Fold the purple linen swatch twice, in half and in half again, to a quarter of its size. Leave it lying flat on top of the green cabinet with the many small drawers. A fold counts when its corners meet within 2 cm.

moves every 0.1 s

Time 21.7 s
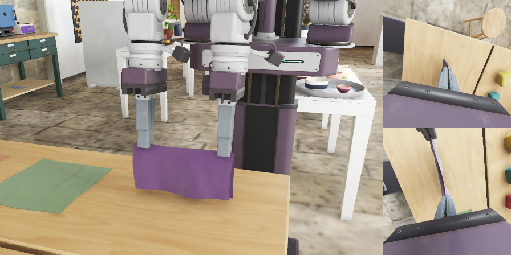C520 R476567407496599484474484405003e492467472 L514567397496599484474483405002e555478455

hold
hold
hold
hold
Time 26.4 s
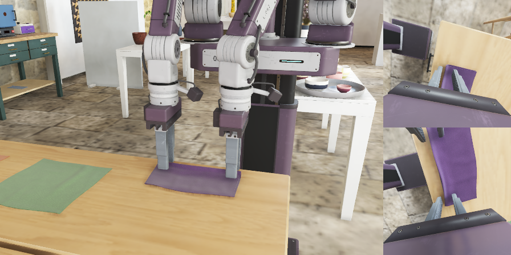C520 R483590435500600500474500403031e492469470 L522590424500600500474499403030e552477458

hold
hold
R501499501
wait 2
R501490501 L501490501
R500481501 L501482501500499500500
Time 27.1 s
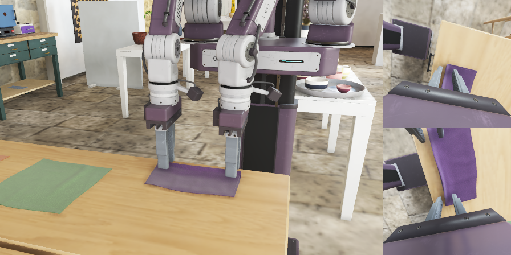C520 R483589435500600500474500403031e492468471 L522589424500600500474499403030e553475458

R497472502 L501482501500493500500
R491467504 L501486501500486500500
R479464507 L500488501500482500500
R468465510 L498489500501482500500
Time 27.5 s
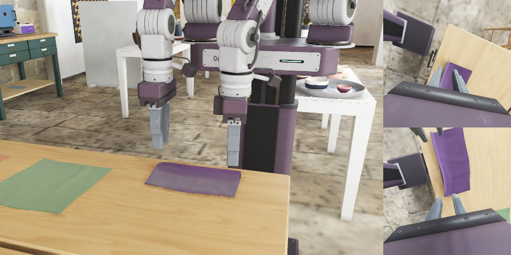C520 R480578436500600499474499403031e491459477 L522583424500600499487499401030e554471460

R460470512 L497491500501482500500
R456476513 L497492500500482500500
R458482512 L496492500500482500500
R464487511 L495493500500482500500
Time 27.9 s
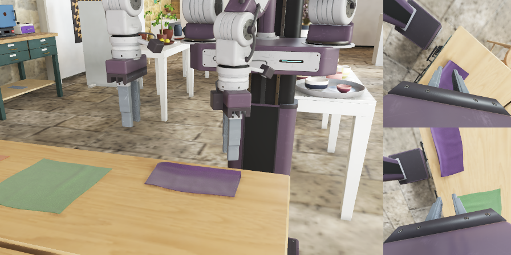C520 R463566440500600499474499403031e483455484 L520579424500600500514500401030e554470460

R473491508 L495495500500482500500
R481494506 L495496500500482500500
R490497503 L494496500500482500500
L493497500500482500500
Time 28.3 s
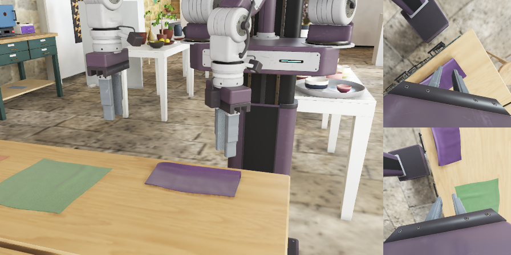C520 R452563444500600500474500403031e479455486 L517577424500600500544500410030e553471461

R501499501 L492498499500482500500
L491499499500482500500
L490500499500482501500
L490501499500482501500
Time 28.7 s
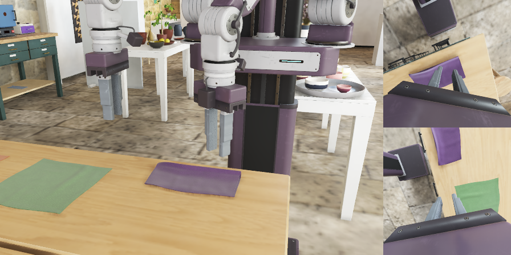C520 R452563444500600500474500403031e479455486 L513577423500600500563500423030e551474461

L489502499500482500500
L488502499500482500500
L487504499499482501500
L486505499499482501500
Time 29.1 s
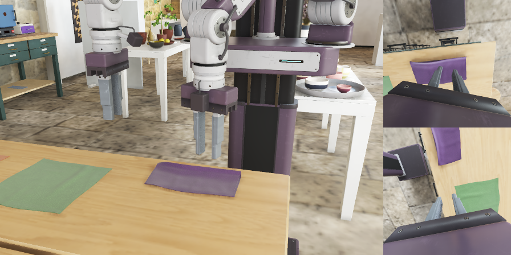C520 R452563444500600500474500403031e479455486 L507578422500600500584500445030e548479461

L486505499500482500500
L486506498500482500500
L487506498500485501500
L490505499500489501500
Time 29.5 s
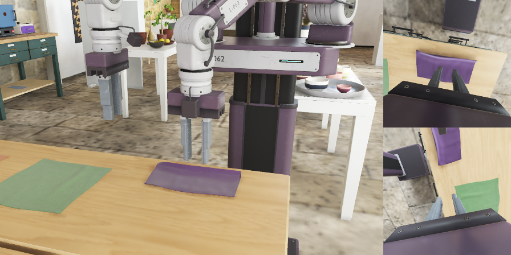C520 R452563444500600500474500403031e479455486 L501581422501600500595500468030e545489461

L495503500499494501500
hold
hold
L501499501500500500500
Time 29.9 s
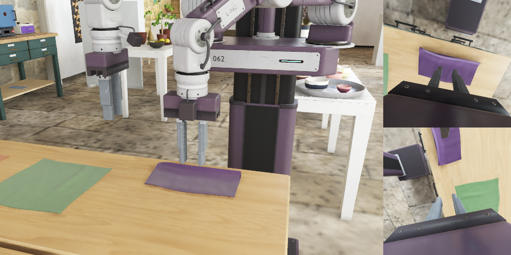C520 R452563444500600500474500403031e479455486 L499582421500600500596500474030e544491461

hold
hold
hold
L501509498500501500520
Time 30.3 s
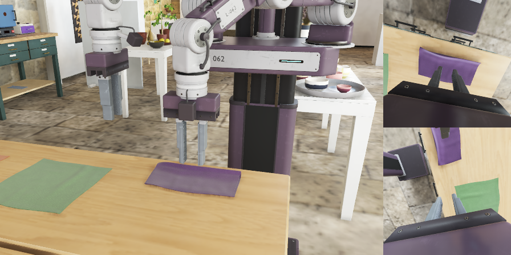C520 R452563444500600500474500403031e479455486 L499582421500600500596500474030e544491461

L500519496500503500500
L500522497
L501517499
L501512501
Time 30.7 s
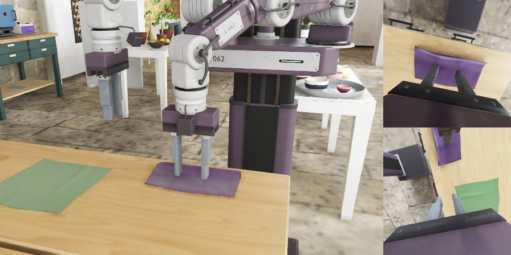C520 R452563443500600500474500403031e479455486 L499590420501600500596499471050e544502460

L501508501
L501504501
hold
hold
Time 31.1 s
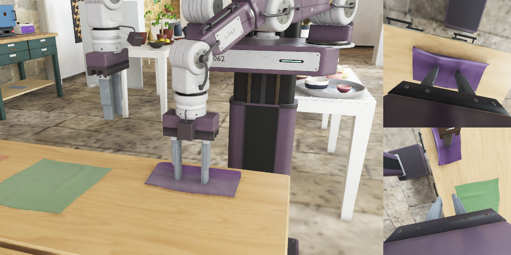C520 R452563444500600500474500403031e479455486 L499592420500600500596500471050e544504460

L502501501500500500490
R501499500 L502501501500500500490
L502501501500500500490
L502501501500500500494
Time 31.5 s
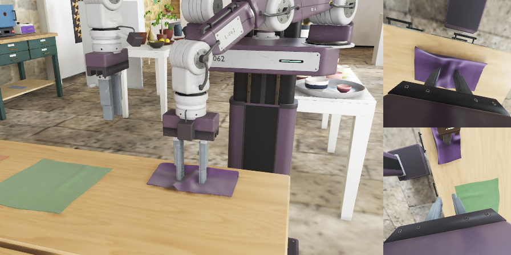C520 R452563444500600500474500403031e479455486 L498592420500600500596500471040e544503460

hold
hold
hold
hold
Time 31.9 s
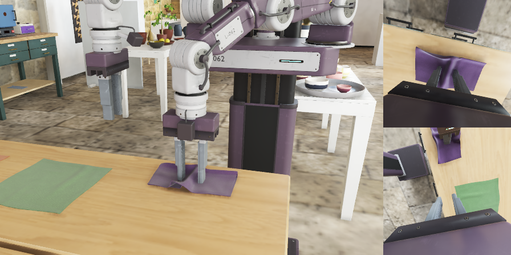C520 R452563444500600500474500403031e479455486 L498592420500600500596500471035e544503460

L502501501500500500490
L502501501500500500490
L502501501500500500492
hold
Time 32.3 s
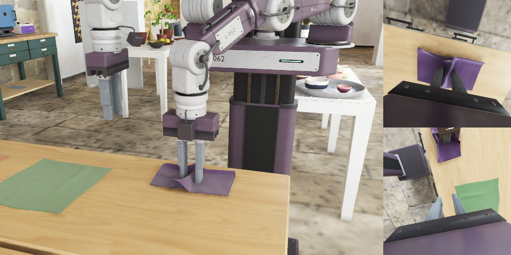C520 R452563444500600500474500403031e479455486 L498592420500600500596500471017e544503460

hold
hold
L502501501500500500491
L502501501500500500491
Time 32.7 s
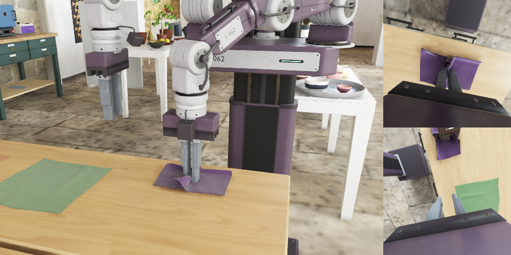C520 R452563444500600500474500403031e479455486 L498592420500600500596500471008e544503460

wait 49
L502498501
L502495501
hold
hold
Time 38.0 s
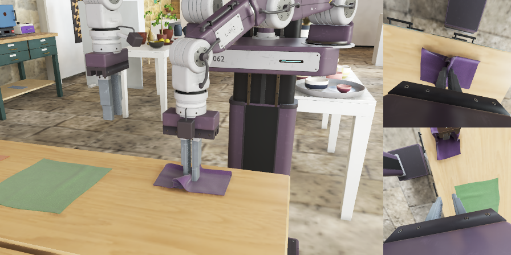C520 R452563443500600500474500403031e479455486 L499591420500600500596500471008e544502460

hold
hold
hold
L502499502
hold
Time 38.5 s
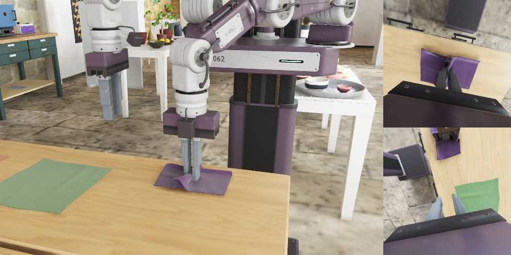C520 R452563443500600500474500403031e479455486 L499591420500600500596500471008e544501460

hold
hold
L502499501500500500505
L501500501500500502500
L501500501502500508500
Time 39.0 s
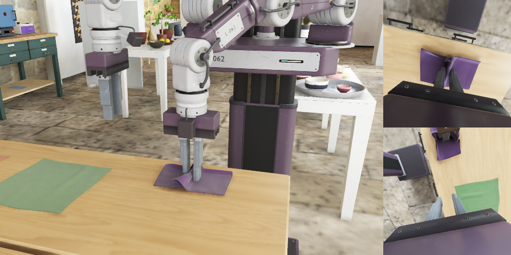C520 R452563444500600500474500403031e479455486 L499591420499600500596501471013e544500460

L501499501505500514500
L502497501506500516500
L502497500505500517500
L502497501505500518500
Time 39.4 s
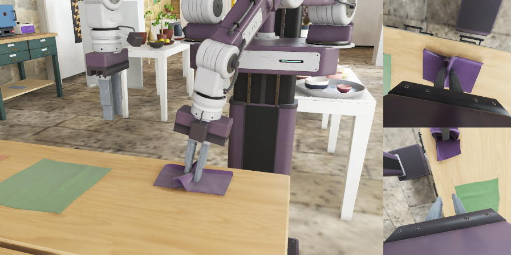C520 R452563443500600500474500403031e479455486 L499591420478597507593523472013e550490455

L502497501505500518500
L502498500505500517500
L501498500505500517500
L501499501506500518500
